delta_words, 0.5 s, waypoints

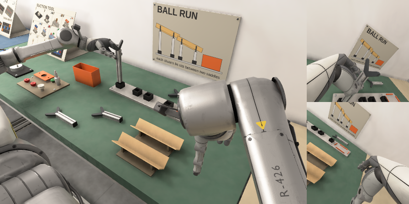R 135 407 361, 0 100 0, 61 0 79, 104, tips 9 -10 133, 25 112 135, 7 113 135, -11 113 131. L -161 410 937, 75 43 -50, -55 -1 -83, 14, tips 16 -36 133, 25 -65 135, 7 -65 135, -11 -47 60. Base. Camera 1387, 1 58 81, 100 -1 0

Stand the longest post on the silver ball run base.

R right 0 tipaway 0 L down 10 close 13t503465483i498519492m499518490r500500500 B500500500
